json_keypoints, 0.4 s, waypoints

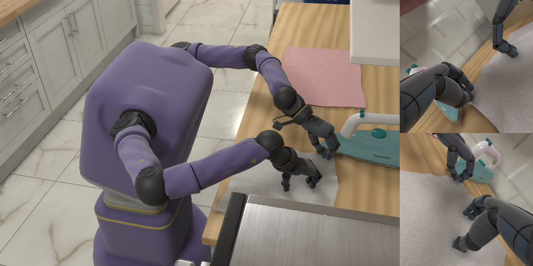R 644 -296 915, 0 0 -100, 88 48 0, 53, tips 17 6 106, 26 74 106, 7 74 106. L 711 -154 918, 36 -17 -92, -82 41 -40, 1, tips 18 -33 105, 26 -49 107, 7 -49 107. Camera 656 -1144 1730, -25 76 -61, 96 27 -6
{"right": {"points": [644.7, -296.5, 1034.9, 612.6, -313.8, 914.9, 676.4, -278.8, 914.9], "thumb": [16.7, 6.2, 105.7], "index": [26.3, 74.5, 106.4], "middle": [7.2, 74.5, 106.4]}, "left": {"points": [667.9, -134.1, 1027.9, 702.8, -149.8, 913.8, 719.7, -158.1, 921.9], "thumb": [18.1, -33.0, 105.1], "index": [26.3, -49.1, 106.5], "middle": [7.2, -49.1, 106.5]}}

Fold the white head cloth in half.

{"right": {"points": [645.3, -296.9, 1032.2, 612.3, -314.7, 912.5, 676.4, -279.6, 911.9], "thumb": [16.3, 5.5, 105.3], "index": [26.3, 74.6, 106.6], "middle": [7.2, 74.6, 106.6]}, "left": {"points": [671.9, -121.6, 1025.1, 703.6, -135.2, 909.3, 726.7, -146.7, 920.4], "thumb": [14.3, -25.0, 106.7]}}
